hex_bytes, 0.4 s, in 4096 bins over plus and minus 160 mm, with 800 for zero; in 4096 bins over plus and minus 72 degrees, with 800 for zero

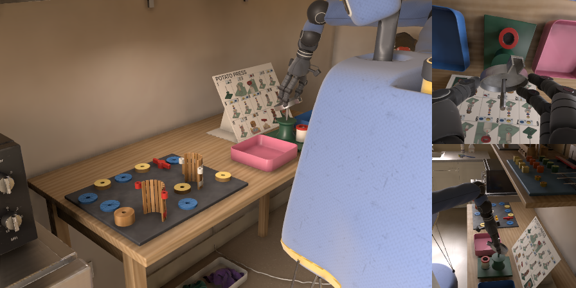R 306 456 1650, -20 97 17, -64 1 -77, 84, tips 0 -59 177, 15 57 178, -15 37 177. Base. Camera 645, 0 37 93, 100 0 0

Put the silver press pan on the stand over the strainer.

86A7F79A98008008008C7800800800800800800800800800800800800
